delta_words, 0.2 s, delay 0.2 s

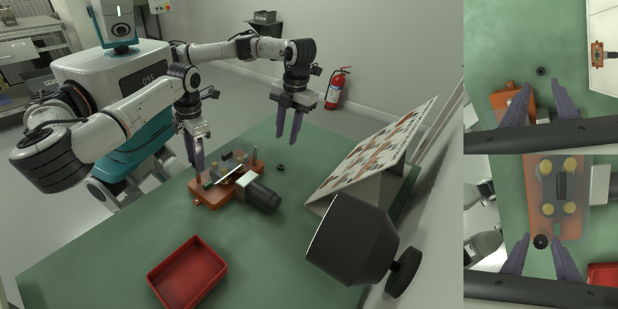R -111 463 523, 0 100 -1, 56 -1 -83, 42. L 170 433 611, 0 100 0, 71 0 -71, 40. Base. Camera 575, -1 64 77, 100 1 0

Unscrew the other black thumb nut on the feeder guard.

R right 0 close 4 L right 0 B500500500
